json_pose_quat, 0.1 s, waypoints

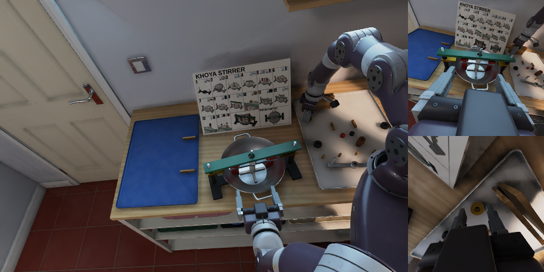R 217 -617 45, 0 0 -100, -31 -95 0, 48. L 381 -131 228, 29 -87 -40, -95 -32 0, 94. Base. Camera 339 147 937, 29 -52 -80, -95 -26 -18
{"right": {"position": [0.217, -0.617, 0.045], "rotation": [0.001, 0.987, -0.158, 0.002], "gripper": 0.048}, "left": {"position": [0.381, -0.131, 0.228], "rotation": [0.320, 0.678, -0.488, 0.446], "gripper": 0.094}, "base": [0.000, 0.000, 0.000]}

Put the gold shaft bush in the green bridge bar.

{"right": {"position": [0.217, -0.617, 0.043], "gripper": 0.051}, "left": {"position": [0.381, -0.130, 0.228], "rotation": [0.318, 0.679, -0.489, 0.445]}, "base": [-0.001, 0.000, 0.000]}
